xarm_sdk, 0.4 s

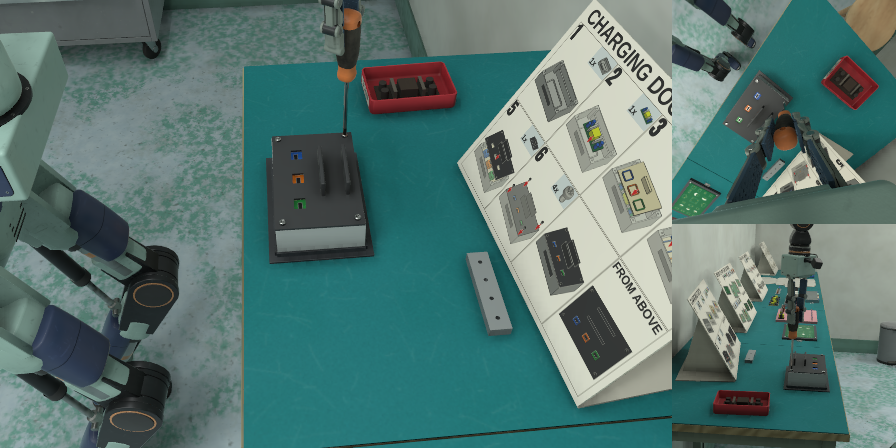R 509 50 234, 1 -1 -100, 57 82 0, 31. Base. Camera 435 -707 687, 6 67 -74, 100 -8 0
arm.set_servo_cartesian([509.0, 50.4, 233.6, -179.8, 0.7, 145.0])
arm.set_gripper_position(189)
base.move(0.0, 0.0, 0.0)

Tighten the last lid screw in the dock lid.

arm.set_servo_cartesian([509.0, 51.8, 229.6, -180.2, 0.4, 126.5])
arm.set_gripper_position(1)
base.move(0.1, 0.0, 0.0)
